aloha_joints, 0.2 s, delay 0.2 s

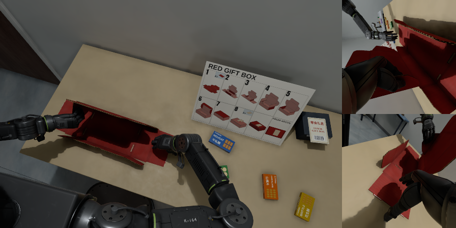R joints 40 72 -71 110 101 -47 -64, 374 -248 48, -1 -1 -100, 10 100 -1, 81, tips 13 -10 103, 17 89 104, 3 90 105, -10 90 102, -23 88 86. L joints 27 66 -65 136 10 -28 -20, 415 123 136, 81 -4 -58, 6 100 1, 0, tips 13 -30 104, 18 -41 105, 3 -42 105, -10 -41 103, -24 -41 92. Torso joints 750. Base. Camera 140 -334 1027, 38 9 -92, 24 -97 0
[0.476, 1.159, -1.132, 2.369, 0.168, -0.496, -0.357, 0.00, 0.013, -0.030, 0.104, 0.018, -0.041, 0.105, 0.003, -0.042, 0.105, -0.010, -0.041, 0.103, -0.024, -0.041, 0.092, 0.700, 1.256, -1.234, 1.914, 1.761, -0.819, -1.117, 1.00, 0.013, -0.010, 0.103, 0.017, 0.089, 0.104, 0.003, 0.090, 0.105, -0.010, 0.090, 0.102, -0.023, 0.088, 0.086, 0.750, 0.000, 0.000, 0.000]

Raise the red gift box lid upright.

[0.841, 1.101, -1.265, 2.256, 0.733, -0.585, -0.571, 0.00, 0.013, -0.043, 0.100, 0.018, -0.037, 0.104, 0.004, -0.039, 0.103, -0.010, -0.039, 0.102, -0.024, -0.040, 0.091, 0.699, 1.256, -1.234, 1.915, 1.762, -0.818, -1.118, 0.99, 0.013, -0.010, 0.103, 0.018, 0.089, 0.105, 0.003, 0.089, 0.106, -0.010, 0.090, 0.102, -0.024, 0.088, 0.085, 0.750, 0.000, 0.000, 0.000]
